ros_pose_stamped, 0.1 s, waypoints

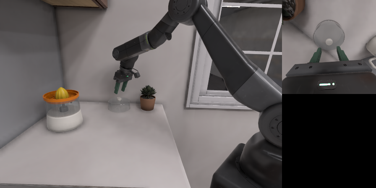R 769 57 114, 31 9 -95, -27 96 0, 52. Camera 58 527 370, 71 -64 -31, -66 -75 3
pose: {position: {x: 0.7692, y: 0.0575, z: 0.1144}, orientation: {x: -0.132, y: 0.978, z: 0.022, w: 0.161}}
gripper: {position: 0.0520}

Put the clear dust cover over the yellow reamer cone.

pose: {position: {x: 0.7698, y: 0.0593, z: 0.0918}, orientation: {x: -0.138, y: 0.977, z: 0.025, w: 0.160}}
